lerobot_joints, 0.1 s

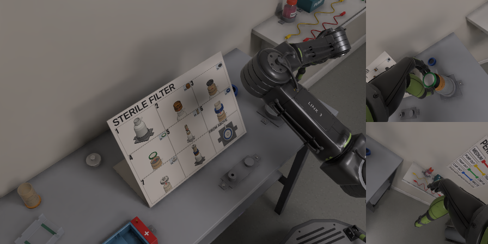R joints 104 51 -67 94 -97 91 -152, 520 -246 1111, 0 1 -100, 97 25 0, 96, tips 15 -12 123, 21 106 124, 4 106 125, -13 107 122, -28 104 102. L joints 121 29 -110 113 77 -90 112, 478 123 975, 3 2 -100, -86 -50 -3, 41, tips 15 -18 124, 24 -75 126, 6 -73 125, -10 -42 58, -22 -41 52. Torso joints 329. Base. Camera -212 759 1792, 60 -24 -76, -38 -93 0
{"right_j1.pos": 103.7, "right_j2.pos": 51.4, "right_j3.pos": -66.6, "right_j4.pos": 94.1, "right_j5.pos": -96.5, "right_j6.pos": 90.7, "right_j7.pos": -151.9, "right_grip.pos": 100, "right_thumb_x.pos": 15.0, "right_thumb_y.pos": -12.0, "right_thumb_z.pos": 123.1, "right_index_x.pos": 21.1, "right_index_y.pos": 105.7, "right_index_z.pos": 124.2, "right_middle_x.pos": 4.0, "right_middle_y.pos": 106.2, "right_middle_z.pos": 125.3, "right_ring_x.pos": -12.5, "right_ring_y.pos": 106.7, "right_ring_z.pos": 121.6, "right_little_x.pos": -28.2, "right_little_y.pos": 104.4, "right_little_z.pos": 102.2, "left_j1.pos": 120.8, "left_j2.pos": 29.0, "left_j3.pos": -109.9, "left_j4.pos": 113.5, "left_j5.pos": 76.6, "left_j6.pos": -90.0, "left_j7.pos": 111.7, "left_grip.pos": 43, "left_thumb_x.pos": 15.2, "left_thumb_y.pos": -17.7, "left_thumb_z.pos": 124.4, "left_index_x.pos": 23.5, "left_index_y.pos": -74.5, "left_index_z.pos": 125.6, "left_middle_x.pos": 6.4, "left_middle_y.pos": -73.3, "left_middle_z.pos": 125.1, "left_ring_x.pos": -10.0, "left_ring_y.pos": -41.5, "left_ring_z.pos": 57.9, "left_little_x.pos": -21.7, "left_little_y.pos": -40.9, "left_little_z.pos": 52.1, "t1.pos": 329.0, "forward.pos": 0.0, "left.pos": 0.0, "turn_left.pos": 0.0}

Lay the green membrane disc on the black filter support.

{"right_j1.pos": 103.7, "right_j2.pos": 51.4, "right_j3.pos": -66.6, "right_j4.pos": 94.2, "right_j5.pos": -96.5, "right_j6.pos": 90.7, "right_j7.pos": -151.9, "right_grip.pos": 100, "right_thumb_x.pos": 14.9, "right_thumb_y.pos": -11.9, "right_thumb_z.pos": 123.1, "right_index_x.pos": 21.1, "right_index_y.pos": 105.6, "right_index_z.pos": 124.3, "right_middle_x.pos": 3.9, "right_middle_y.pos": 106.2, "right_middle_z.pos": 125.3, "right_ring_x.pos": -12.6, "right_ring_y.pos": 106.7, "right_ring_z.pos": 121.6, "right_little_x.pos": -28.2, "right_little_y.pos": 104.3, "right_little_z.pos": 102.2, "left_j1.pos": 120.5, "left_j2.pos": 29.2, "left_j3.pos": -110.1, "left_j4.pos": 113.8, "left_j5.pos": 76.0, "left_j6.pos": -89.6, "left_j7.pos": 112.0, "left_grip.pos": 28, "left_thumb_x.pos": 15.1, "left_thumb_y.pos": -25.4, "left_thumb_z.pos": 123.7, "left_index_x.pos": 23.8, "left_index_y.pos": -70.7, "left_index_z.pos": 124.7, "left_middle_x.pos": 6.4, "left_middle_y.pos": -69.9, "left_middle_z.pos": 124.3, "left_ring_x.pos": -10.4, "left_ring_y.pos": -41.0, "left_ring_z.pos": 58.6, "left_little_x.pos": -21.1, "left_little_y.pos": -40.0, "left_little_z.pos": 52.6, "t1.pos": 329.0, "forward.pos": 0.0, "left.pos": 0.1, "turn_left.pos": 0.0}
